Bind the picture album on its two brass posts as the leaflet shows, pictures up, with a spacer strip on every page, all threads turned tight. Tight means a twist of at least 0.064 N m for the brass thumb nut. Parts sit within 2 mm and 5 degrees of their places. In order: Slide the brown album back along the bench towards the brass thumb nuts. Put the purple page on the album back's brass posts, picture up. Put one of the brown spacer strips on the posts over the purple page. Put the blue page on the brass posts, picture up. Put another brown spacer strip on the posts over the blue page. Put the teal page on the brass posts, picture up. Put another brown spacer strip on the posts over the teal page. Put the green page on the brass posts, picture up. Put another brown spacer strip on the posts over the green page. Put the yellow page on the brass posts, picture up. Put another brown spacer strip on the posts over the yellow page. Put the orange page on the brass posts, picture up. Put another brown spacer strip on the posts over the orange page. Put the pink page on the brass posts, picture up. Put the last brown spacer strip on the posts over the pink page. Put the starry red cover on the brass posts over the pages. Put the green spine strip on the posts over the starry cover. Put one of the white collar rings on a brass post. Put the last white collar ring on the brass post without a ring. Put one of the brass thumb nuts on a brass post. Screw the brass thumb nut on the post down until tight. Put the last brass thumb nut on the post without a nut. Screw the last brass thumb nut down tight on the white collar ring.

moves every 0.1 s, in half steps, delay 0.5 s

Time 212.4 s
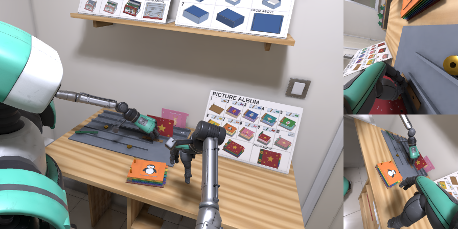C527 R516627404500600500460500592086t516496624i524597626m506597625r490541566l479539560e516606306 L488663504536581546416507554000t514455623i524452624m506447624r490457556l478458551e377597470

L521504491
L537504487
L549504482
L551504474
L547504467
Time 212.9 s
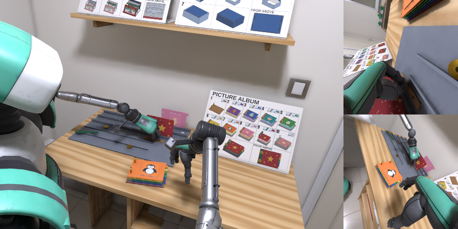C527 R516627404500600500460500592086t515496624i524597626m506597625r490541566l479539560e516606306 L489663503536581546416507554000t514455623i523452624m506447624r490457556l478458551e378598470

L533504454
L519504446e506498501
L507502451
L500496463
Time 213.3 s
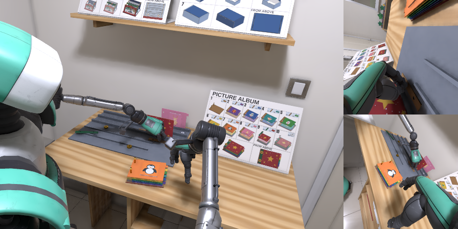C527 R516627404500600500460500592086t516496624i524597626m506597625r490541566l479539560e516606306 L498663500536581545416507554000t514455623i523452624m506447624r490457556l478458551e383602470

L498484478
L500472491
L501470498
L500476500
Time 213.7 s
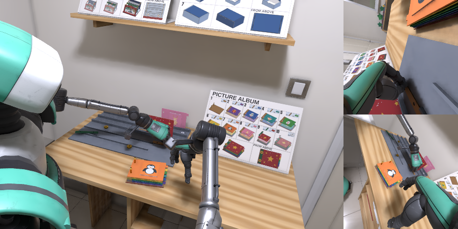C527 R516627404500600500460500592086t516496624i524597626m506597625r490541566l479539560e516606306 L503664491536582545416507554000t514455623i524451625m506447624r490457556l478458551e387604470

L500484500
hold
hold
hold
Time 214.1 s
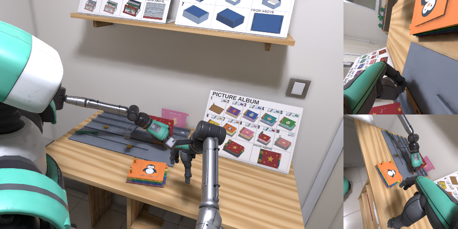C527 R516627404500600500460500592086t516496624i524597626m506597625r490541566l479539560e516606306 L503660487536582545416507554000t514455623i524451625m506447624r490457556l478458551e386603470

L500500500497492498500
L501500503493480496500
L499500506488464493500
L499500506482452492500
L501500507480444491500
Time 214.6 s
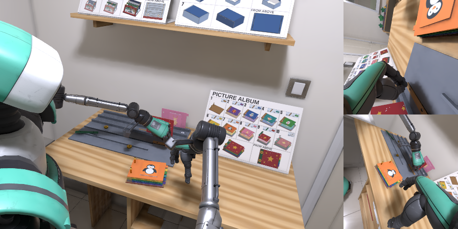C527 R516627404500600500460500592086t516496624i524597626m506597625r490541566l479539560e516606306 L503657487536582545416507554000t514455623i524451625m506447624r490457556l478458551e386601470

L500498509479438488500
L499498511479436488500
L500498512479438488500
L501498510479438488500
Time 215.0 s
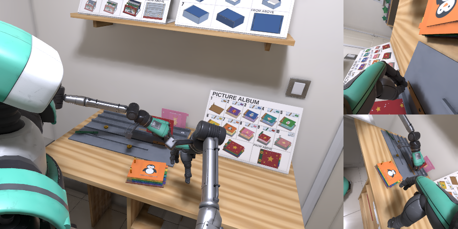C527 R516627404500600500460500592086t515496624i524597626m506597625r490541566l479539560e516606306 L503657488531583546409512540000t514455623i524451625m506447624r490457556l478458551e385602470

L500500509478438490500
L497500510478438490500e535532487
L497500510478438490500e539530488
L499500511478438490500e545530486
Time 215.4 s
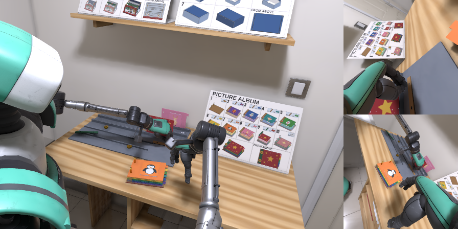C527 R516627404500600500460500592086t515496624i524597626m506597625r490541566l479539560e516606306 L502657490518589542402522496000t514455623i524451625m506447624r490457556l478458551e386608468

L499500511478438490500
L500500509480442491500
L498498508482446492500
L497500505485458494500
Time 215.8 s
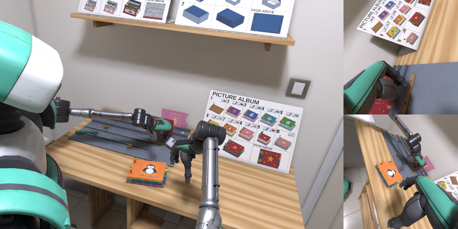C527 R516627404500600500460500592086t516496624i524597626m506597625r490541566l479539560e516606306 L502658492508594533417524450000t514455623i524451625m506447624r490457556l478458551e392616466

L498500503490472497500
L500500500496486500500
hold
hold
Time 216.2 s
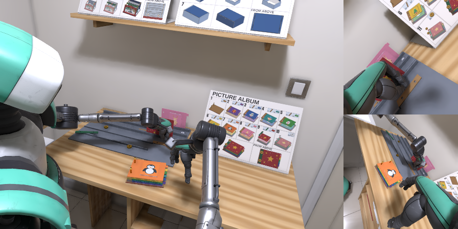C527 R516627404500600500460500592086t516496624i524597626m506597625r490541566l479539560e516606306 L502658494504598519449519416000t514455623i524451625m506447624r490457556l478458551e401622462

hold
L498510503
L495520504
L495530504498500499500
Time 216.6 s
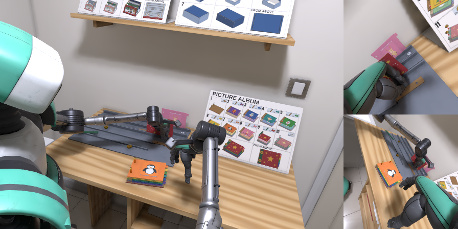C527 R516627404500600500460500592086t515496624i524597626m506597625r490541566l479539560e516606306 L501658495504599512470513405000t514455623i524451625m506447624r490457556l478458551e407624460

L495534504
L496526502
L497514501
hold
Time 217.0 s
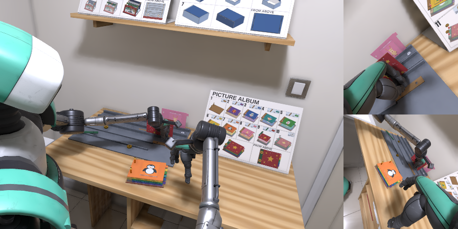C527 R516627404500600500460500592086t516496624i524597626m506597625r490541566l479539560e516606306 L501659495503599512470513405000t514455623i524451625m506447624r490457556l478458551e407625460

hold
hold
L508510498
L517510494
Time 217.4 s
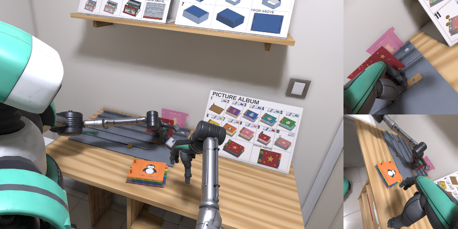C527 R516627404500600500460500592086t515496624i524597626m506597625r490541566l479539560e516606306 L500664496504599511471512405000t514454623i524451625m506447624r490457556l478458551e406626459

L527510485
L531508474
L520510461
L506508453
L496508454e495504497
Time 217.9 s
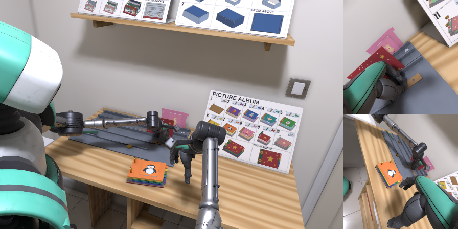C527 R516627404500600500460500592086t516496624i524597626m506597625r490541566l479539560e516606306 L501664496504599512471512405000t514454622i524451625m506447624r490457556l478458551e406626459

L493504464
L494494478499500502500
L496482491
L499474497
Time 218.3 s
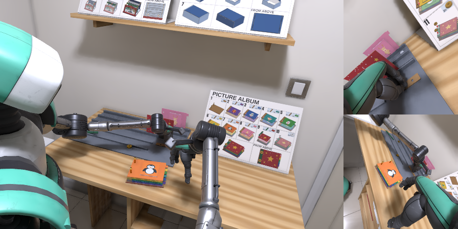C527 R516627404500600500460500592086t515496624i524597626m506597625r490541566l479539560e516606306 L506664490504599512471513405000t514453622i524451625m506447624r490457556l478458551e411628457

L500476500
L500484500
hold
hold
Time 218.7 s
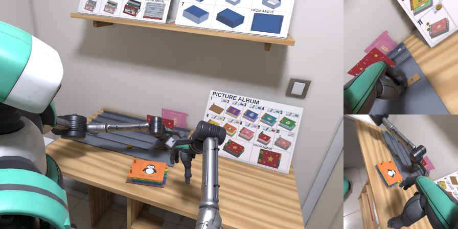C527 R516627404500600500460500592086t515496624i524597626m506597625r490541566l479539560e516606306 L505664484504599512471512405000t514454622i524451625m506447624r490457556l478458551e410628456

hold
Lt502491496i498504498m500504498
Lt501504502i500491503m499506494r500500501
Lt500523505i500470505m499513475r500501502l500500501
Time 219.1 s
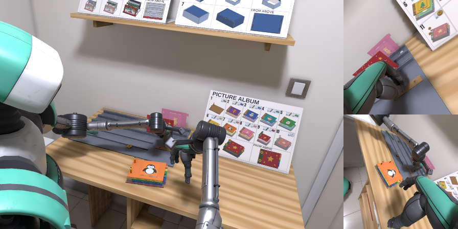C527 R516627404500600500460500592086t516496624i524597626m506597625r490541566l479539560e516606306 L505660484504599512471512405000t514454622i524451625m506447624r490457556l478458551e411627457

Lt500548502i495457501m499511461r500502506l501502503
Lt498542500i493462497m500503464r500502508l501501504
Lt501531497m501497477r500501504l501502506
Lt501516497i495483495r500500502
Lt501510497r500500502l500501504
Ll500500502
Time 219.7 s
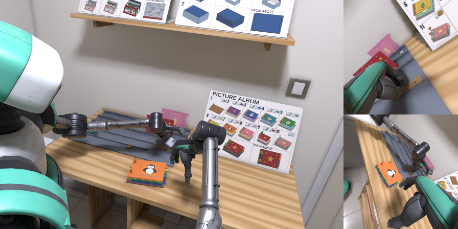C527 R516627404500600500460500592086t515496624i524597626m506597625r490541566l479539560e516606306 L505660484504599512471512405001t515461625i524438629m505454615r490457557l478458551e411627457

Lt500503499
Lr500501501
hold
hold
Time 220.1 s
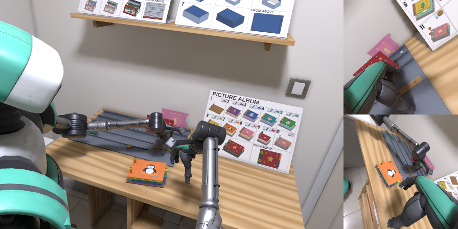C527 R516627404500600500460500592086t515496624i524597626m506597625r490541566l479539560e516606306 L505660484504599512471512405062t515507625i517403626m506457575r490459563l479461557e411627457

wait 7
L497490489t500495501i500501500
L492480477t500488502i500506501
L487466458497498501500t500485501i500510500
L483456444t500486496
L482464446492496502500t500489489i500503497
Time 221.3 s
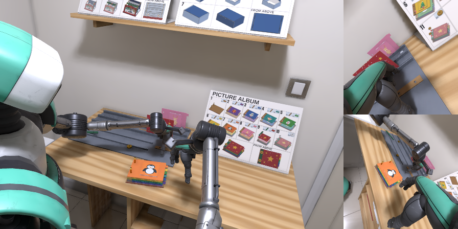C527 R516627404500600500460500592086t516496624i524597626m506597625r490541566l479539560e516606306 L505660484504599512471512405070t515513623i515399625m506457575r490460566l479461559e411627457

L483484461488494505500t501488483i500506489
L495512497486492504500t501491487i501511482
L507536532488494505500t501489493i501510485
L515548559492496502500t500491498i501509493
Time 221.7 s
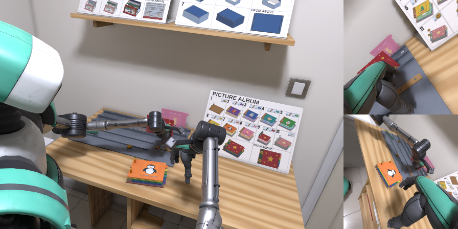C527 R516627404500600500460500592086t515496624i524597626m506597625r490541566l479539560e516606306 L503656479504599511471512405054t515501624i515407627m506457575r490460566l479461559e410627457

L519546568t500499499i500501498
L515534555500500500500t500498499i501504499m500500498r500500499l500500499
L510522535500500500500i500505500m500500499r499500500l500500501
L506510517r500500501l500500501
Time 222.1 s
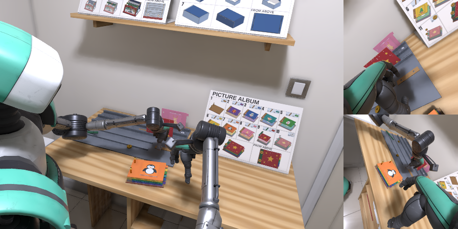C527 R516627404500600500460500592086t516496624i524597626m506597625r490541566l479539560e516606306 L500652472502600504475505403032t516485609i515419615m506457575r490460566l479461559e411628456

L502502505t500499500m500500501r500500501
Lt500499500i500502499r500500499l501500499
Lt501495499i501505498m500500497r500500497l501500497
L500502500t500501500i500501500m500500501r500499500l501500500
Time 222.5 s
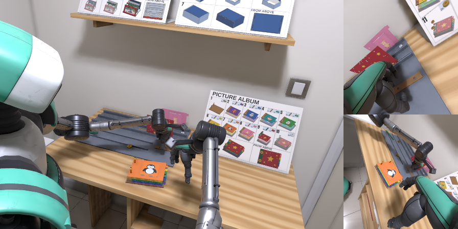C527 R516627405500600500460500592086t515496624i524597626m506597625r490541566l479539560e516606306 L504661484500600500476500403023t516479606i516426607m506456574r490460566l479461559e413628456

L500510500t500501501i500498501m500500501r500500501l500500501
L498518499
L498528499e495502502
L498532499
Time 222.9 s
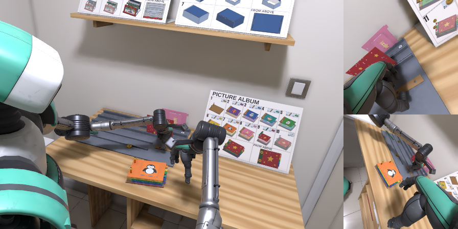C527 R516627404500600500460500592086t516496624i524597626m506597625r490541566l479539560e516606306 L504663486500600500477500403018t516476606i517431608m506457574r490460566l479461560e414628456

L500524500
L500512500
hold
hold
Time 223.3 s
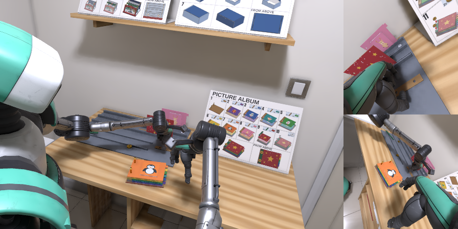C527 R516627404500600500460500592086t515496624i524597626m506597625r490541566l479539560e516606306 L504665486500600500477500403017t517476607i517431608m506457574r490460566l479461559e414628455

L500506500
Lt501500500
Li499500501
Lt501495500i500504501
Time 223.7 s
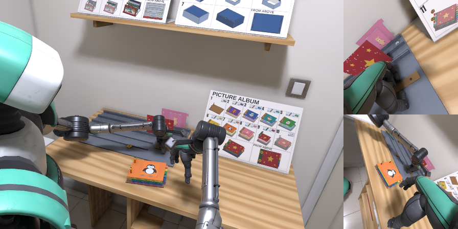C527 R516627404500600500460500592086t515496624i524597626m506597625r490541566l479539560e516606306 L504669486500600500477500403017t516476607i517431607m506457574r490460566l479461560e413629455

L498502499500502500500
Li501505500
L498502499499500502500t500498500i500505500
Li500505500
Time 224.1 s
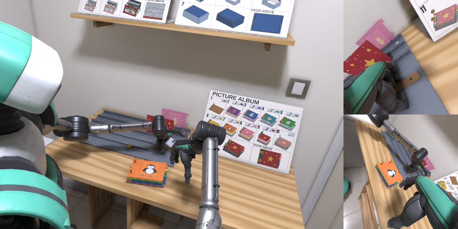C527 R516627404500600500460500592086t516496624i524597626m506597625r490541566l479539560e516606306 L504669486501600500477500403017t517476606i517431607m506457574r490460566l479461560e413629455

Lt500498500i500504500
Lt500497500i500504500
Li500502500
Lt500498499i500503499
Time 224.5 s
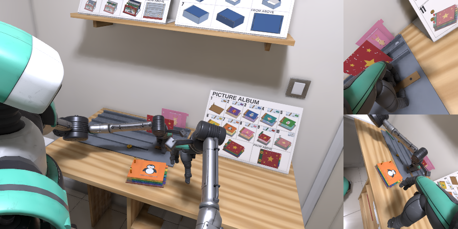C527 R516627404500600500460500592086t516496624i524597626m506597625r490541566l479539560e516606306 L504669486501600500476501403010t518471606i518435607m506457574r490460566l479461560e413629455

L500502500t500495497i501506497m500500497r500500497l500500498
L500500500t501492496i502509496l501500497
L500494500m500500497r500500497
L500486500t501491495i502510495m500500497r500500497l501499497
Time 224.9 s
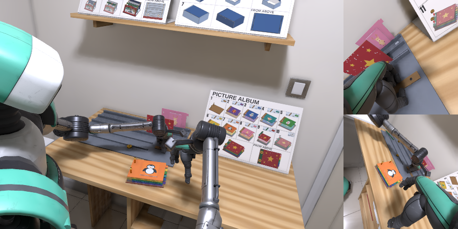C527 R516627404500600500460500592086t515496624i524597626m506597625r490541566l479539560e516606306 L504669486500600500476500403007t517470607i518439608m506457574r490460566l479461560e413629455

L500478500m500500497r500500497
L500472500m500500497r500500497l500500498
L500472500m500500497r500500497l500500498
L500478500
Lm500500497r500499498l500499498
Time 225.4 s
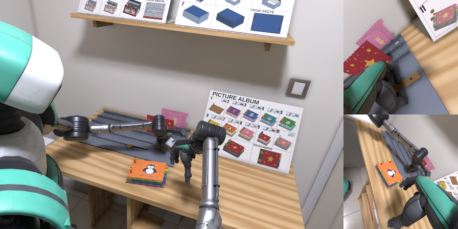C527 R516627404500600500460500592086t516496624i524597626m506597625r490541566l479539560e516606306 L504669486500600500476500403006t518469607i519439608m506457571r490460563l479461557e413629455

hold
hold
L495494488500510500500t500491496m500499498r500499499l500499499
L490490473500524500500
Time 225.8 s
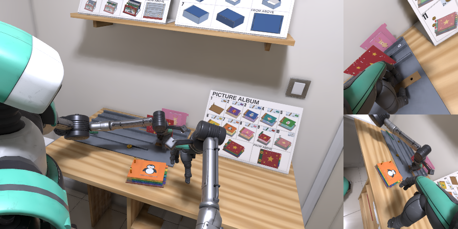C527 R516627404500600500460500592086t516496624i524597626m506597625r490541566l479539560e516606306 L504664486500600500476500403006t518469607i519439608m506457567r490460559l479460554e413628456

L480484454498542499500
L473478439497556498500i501510495m500499500r499499499
L469474429498564496500
L469474425497568498500e423466526
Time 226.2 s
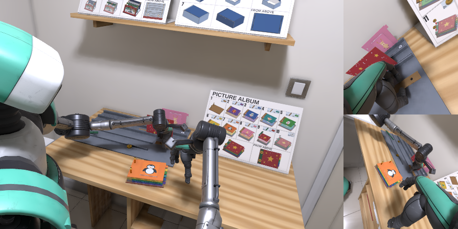C527 R516627404500600500460500592086t516496624i524597626m506597625r490541566l479539560e516606306 L504663486500600500476500403006t518469607i519439608m506457564r490459558l479460552e414627456

L466476426497570498500
L463480428497570498500
L456488431497570498500
L452492431497570498500
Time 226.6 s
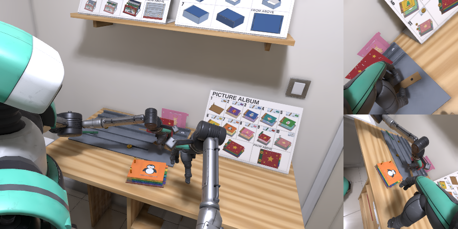C527 R516627404500600500460500592086t516496624i524597626m506597625r490541566l479539560e516606306 L500659477501600500450500413007t518469607i518439608m506455563r490458557l478459551e403626459

L452492434497568498500
L457492439496564500500
L467494453497550501500
L478496469498534499500
